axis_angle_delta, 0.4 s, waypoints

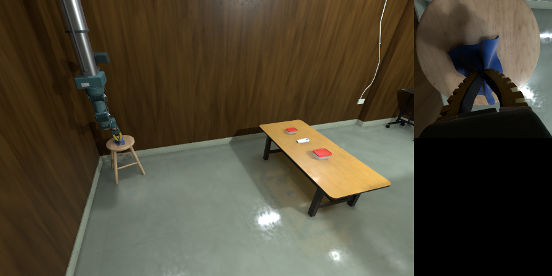R 305 -13 33, 2 -9 -100, 28 -95 9, 5. Base. Camera -1739 -455 1212, 82 -21 -53, -25 -97 0

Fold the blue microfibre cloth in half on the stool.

position: 0.7 -2.1 3.0; rotation: -0.96 -0.29 -0.01 14.7; gripper: 0.6
